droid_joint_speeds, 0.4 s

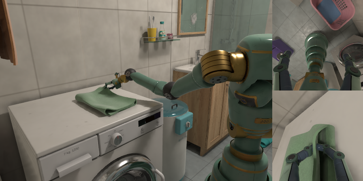R joints -43 23 127 62 48 -50 112, -306 -649 897, -18 -85 -49, -63 48 -61, 0, tips 0 -6 94, 0 0 93. L joints 100 18 -69 101 -82 111 -4, 357 -3 1022, 0 0 -100, 0 -100 0, 83, tips 0 50 96, 0 -49 97. Torso joints 311. Camera 711 -394 1204, -95 -8 -30, -7 100 -3

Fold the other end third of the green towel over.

[0.01, -0.01, -0.01, 0.01, -0.01, 0.02, 0.03, 1.00, 0.000, 0.000, 0.000, 0.000, 0.000, 0.000, 0.00, 0.00, 0.00, 0.00, 0.00, 0.00, 0.00, 0.00, 0.000, 0.000, 0.000, 0.000, 0.000, 0.000, -0.001]
